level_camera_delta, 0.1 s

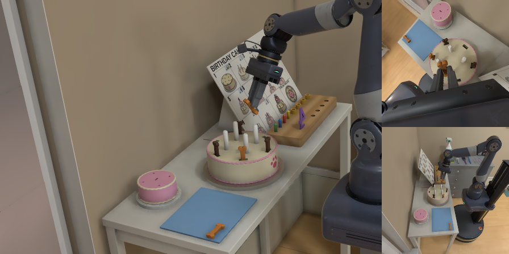R 107 683 1635, -41 88 -25, -46 3 89, 13. Base. Camera 1740, -4 41 91, 99 11 0

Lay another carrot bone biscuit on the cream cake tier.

R524532528496498512499 B500500500
